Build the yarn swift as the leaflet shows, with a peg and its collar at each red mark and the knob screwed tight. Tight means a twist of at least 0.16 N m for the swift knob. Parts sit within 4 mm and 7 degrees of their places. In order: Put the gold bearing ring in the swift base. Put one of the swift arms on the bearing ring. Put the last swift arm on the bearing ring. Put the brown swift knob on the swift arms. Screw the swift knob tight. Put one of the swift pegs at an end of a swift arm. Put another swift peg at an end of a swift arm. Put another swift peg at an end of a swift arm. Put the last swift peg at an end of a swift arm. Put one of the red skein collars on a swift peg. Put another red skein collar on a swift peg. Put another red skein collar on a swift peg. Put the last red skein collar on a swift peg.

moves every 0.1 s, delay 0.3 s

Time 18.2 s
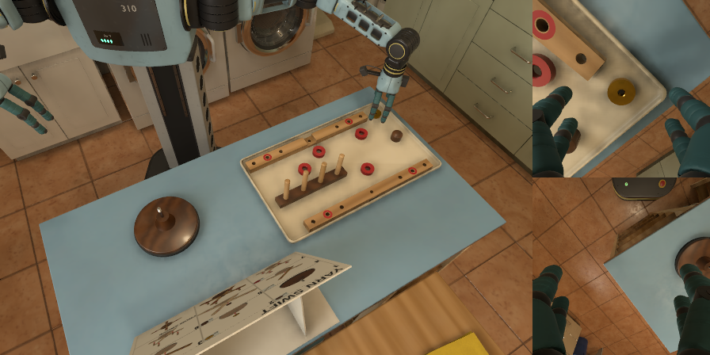C557 R370646383499600501600501492112t519434631i519566631m481566631r481434631e310624416 L592711458500600501531499595092t519554631i519445632m481446632r481555632e530638499

Lt500486484i500515484m500517482r500485484
Lt500495493i500515484r500485484
Lt500496495i500505493m500505494r500495493
Lt500498498i500505494m500503496r500495494
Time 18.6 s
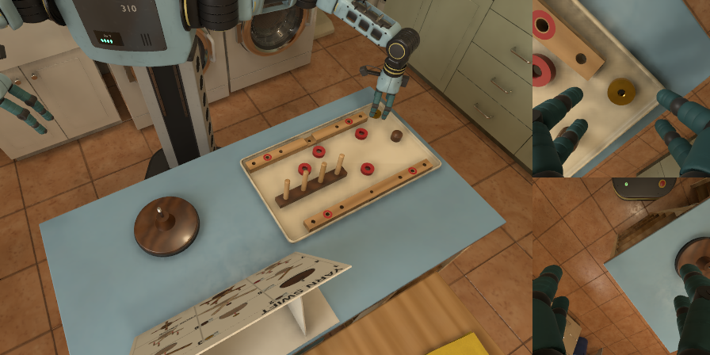C557 R370646383499600501600501492112t519434631i519566631m481566631r481434631e310624416 L592711458500600501531499595060t519535621i519459626m481460625r481541626e530638499

Lt500497498i500500501m500501500r500500501
Lt500496498i500504499m500505498r500497499
Lt500499500i500502500m500501500r500499500
Lt500497499i500505498m500503499r500496498
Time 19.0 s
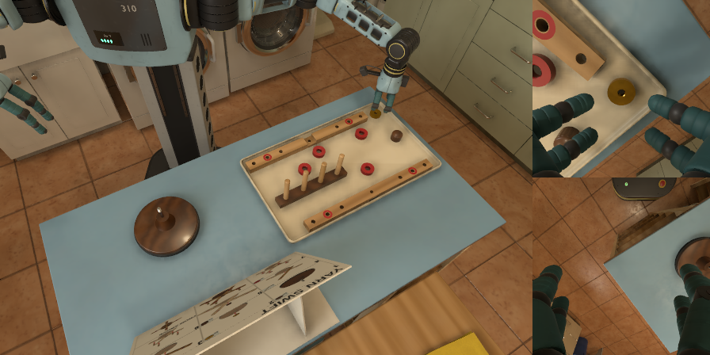C557 R370646383499600501600501492112t519434631i519566631m481566631r481434631e310624416 L592711458500600501531499595043t519529613i519469615m481470614r481530615e530638499

Lt500501500i500499500m500498500r500501500
Lt500499499i500501499m500502499r500498499
Lt500502500i500499498m500499499r500500498
Li500500498
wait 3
L499500501500496500500t500497497i500503497m500502497r500498497
L499501501500493500500
L499503501500487499500t500499500i500501500m500501500r500499500
L499506501500483499500t500498499i500503498m500504498r500497498
